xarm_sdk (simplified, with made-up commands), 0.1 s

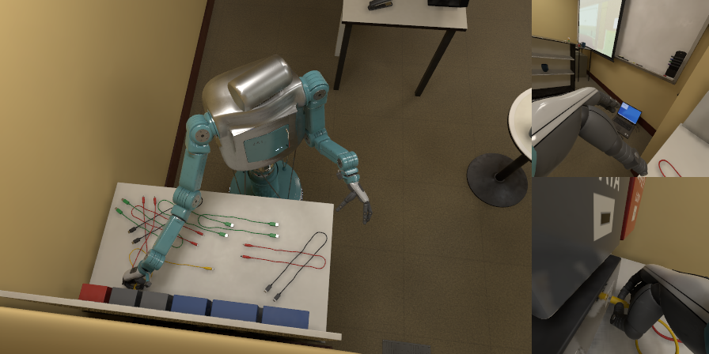R 420 -750 27, 43 -27 -86, -53 -85 0, 0, tips 16 36 106, 19 56 109, 6 45 63. L 529 197 192, 53 -62 -58, -76 -65 0, 96, tips 15 12 123, 21 -106 124, 4 -106 125. Base. Camera 861 -244 1781, -37 11 -92, 39 92 -4
right.set_servo_cartesian([419.9, -749.5, 27.2, -179.8, -30.7, -32.3])
right.set_gripper_position(0)
right.move_thumb(16.1, 35.9, 106.1)
right.move_index(18.7, 56.0, 108.5)
right.move_middle(6.4, 45.3, 62.5)
left.set_servo_cartesian([528.6, 197.1, 192.4, -179.9, -54.8, -49.9])
left.set_gripper_position(850)
left.move_thumb(15.2, 12.0, 123.1)
left.move_index(21.2, -105.7, 124.2)
left.move_middle(4.1, -106.2, 125.3)
base.move(0.0, 0.0, 0.0)

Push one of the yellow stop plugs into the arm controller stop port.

right.set_servo_cartesian([429.9, -752.2, 31.3, -179.8, -31.1, -32.1])
right.move_thumb(20.9, 54.7, 95.0)
right.move_index(22.6, 37.2, 94.5)
right.move_middle(6.4, 45.2, 62.6)
left.set_servo_cartesian([529.6, 197.0, 191.8, -180.0, -54.7, -49.8])
base.move(0.1, 0.0, 0.0)
